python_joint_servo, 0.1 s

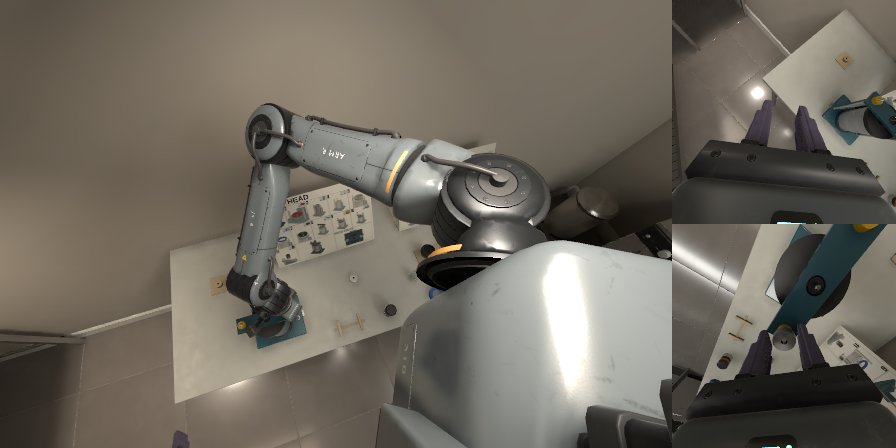R joints 79 26 -126 107 -53 -20 -85, 337 -138 247, -1 0 -100, 95 -30 -1, 38. L joints 67 59 -105 118 -23 -40 -80, 470 197 344, 55 -21 -81, -36 -93 0, 34. Torso joints 737. Camera 174 -60 1049, 10 -43 -90, -97 -22 0
right.servo_j([1.377, 0.449, -2.201, 1.863, -0.921, -0.353, -1.491])
right.gripper.move(0.038)
left.servo_j([1.170, 1.023, -1.832, 2.054, -0.406, -0.701, -1.389])
left.gripper.move(0.034)
torso.move(0.737)

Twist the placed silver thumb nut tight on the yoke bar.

right.servo_j([1.377, 0.444, -2.206, 1.862, -0.919, -0.355, -1.930])
left.servo_j([1.168, 1.023, -1.833, 2.053, -0.403, -0.701, -1.391])
torso.move(0.738)
